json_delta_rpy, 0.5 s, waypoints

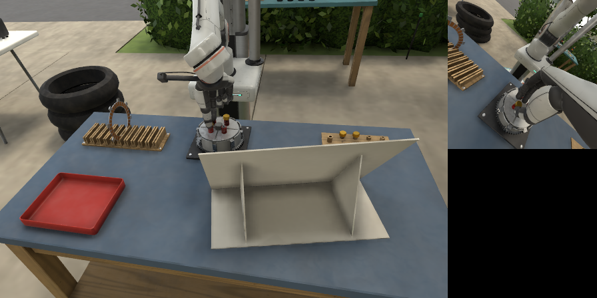R 552 85 116, 0 -3 -100, -98 -18 1, 19, tips 21 46 177, 34 87 178, 9 87 178, -14 57 94, -30 55 85. Base. Camera 1305 315 636, -75 -19 -64, -19 98 -7

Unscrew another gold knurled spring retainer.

{"arm": {"position": {"x": 0.0, "y": -1.1, "z": -10.9}, "rotation": {"roll": 1.1, "pitch": 0.1, "yaw": -38.5}, "thumb": {"thumb_x": 0.1, "thumb_y": -0.1, "thumb_z": 0.0}, "middle": {"middle_x": 0.0, "middle_y": -0.3, "middle_z": 0.0}, "ring": {"ring_x": -0.1, "ring_y": 0.0, "ring_z": -0.2}, "little": {"little_x": 0.4, "little_y": -0.1, "little_z": 0.1}}}
